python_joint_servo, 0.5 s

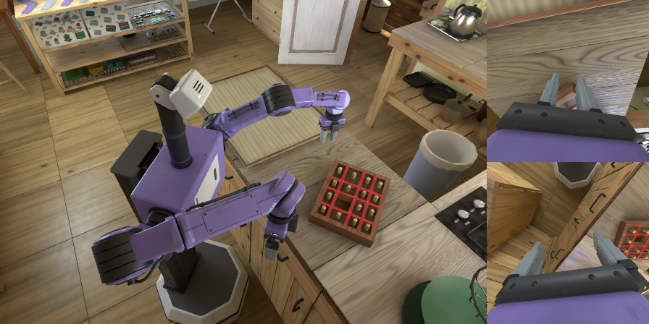R joints 170 31 41 106 4 -107 77, 392 -161 337, 0 0 -100, 0 100 0, 94. L joints 133 -3 -48 88 63 -76 -98, 493 490 123, 2 -4 -100, 89 46 0, 34. Torso joints 759. Base. Camera 424 -542 1067, -20 63 -75, 96 30 0
right.servo_j([2.969, 0.541, 0.717, 1.844, 0.075, -1.864, 1.342])
right.gripper.move(0.094)
left.servo_j([2.313, -0.049, -0.831, 1.536, 1.102, -1.329, -1.709])
left.gripper.move(0.034)
torso.move(0.759)
base.move(0.000, 0.000, 0.000)

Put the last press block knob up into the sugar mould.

right.servo_j([2.968, 0.540, 0.717, 1.844, 0.074, -1.864, 1.342])
left.servo_j([2.324, 0.081, -0.955, 1.555, 1.126, -1.315, -1.501])
